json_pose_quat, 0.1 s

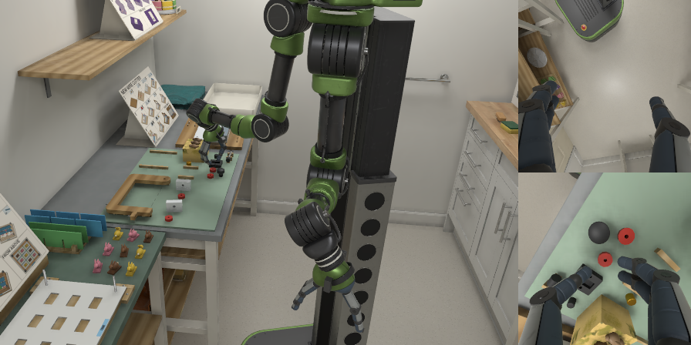R 287 -550 67, 2 2 -100, 88 48 3, 36, tips 0 -27 145, 12 27 146, -12 26 146. L 137 486 168, 0 -6 -100, -78 62 -4, 126, tips 0 75 145, 12 -74 147, -12 -74 147. Base. Camera 466 1266 949, -18 -87 -46, -98 19 3
{"right": {"position": [0.287, -0.550, 0.067], "rotation": [0.006, 0.512, 0.859, 0.013], "gripper": 0.036, "thumb": [0.000, -0.027, 0.145], "index": [0.012, 0.027, 0.146], "middle": [-0.012, 0.026, 0.146]}, "left": {"position": [0.137, 0.486, 0.168], "rotation": [0.014, 0.434, -0.900, 0.026], "gripper": 0.126, "thumb": [0.000, 0.075, 0.145], "index": [0.012, -0.074, 0.147], "middle": [-0.012, -0.074, 0.147]}, "base": [0.000, 0.000, 0.000]}

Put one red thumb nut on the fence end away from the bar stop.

{"right": {"position": [0.288, -0.549, 0.052], "rotation": [0.012, 0.511, 0.859, 0.013]}, "left": {"position": [0.137, 0.487, 0.168], "rotation": [0.013, 0.434, -0.900, 0.026]}}
